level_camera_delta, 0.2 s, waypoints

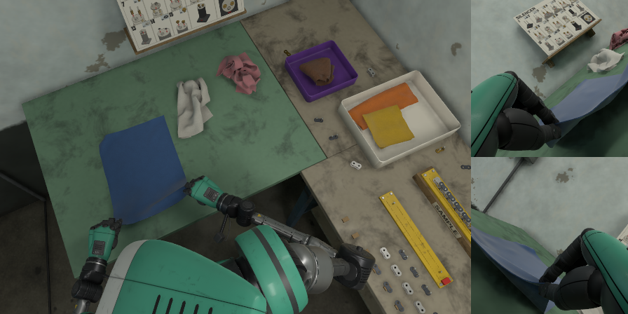R -164 1146 364, -59 73 34, -63 -69 36, 0, tips 13 40 125, 17 49 125, 6 45 63, -10 43 56, -22 42 51. L -372 1146 260, 9 73 68, -9 69 -72, 0, tips 14 -40 126, 17 -51 125, 6 -45 63, -10 -43 56, -22 -41 51. Base. Camera 2042, 0 92 39, 100 0 0

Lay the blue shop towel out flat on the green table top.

R508514484501500503500t503515495i502488495m500500501r500500500l500500500 L508513484502500500500t502485495i502513495m500500500r499501500l500500500 B500500500
